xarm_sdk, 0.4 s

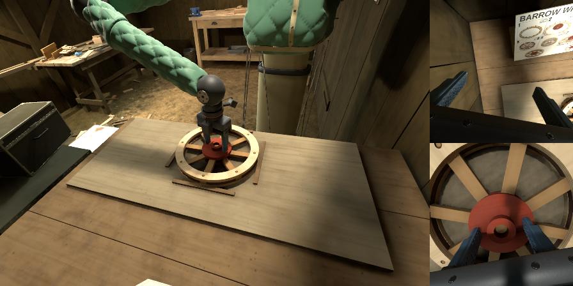R 605 -113 62, 0 0 -100, 26 97 0, 68. L 947 375 431, 20 2 -98, -24 -97 -7, 110. Camera 1092 141 531, -68 -36 -64, -40 91 -9
right.set_servo_cartesian([604.8, -113.0, 62.2, 179.9, 0.0, 165.0])
right.set_gripper_position(528)
left.set_servo_cartesian([947.2, 374.5, 431.4, -175.8, -11.0, -14.5])
left.set_gripper_position(850)

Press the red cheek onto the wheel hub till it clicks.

right.set_servo_cartesian([605.3, -115.7, 103.2, 179.9, 0.0, 165.0])
right.set_gripper_position(850)
left.set_servo_cartesian([947.7, 374.3, 431.1, -175.9, -11.0, -14.5])
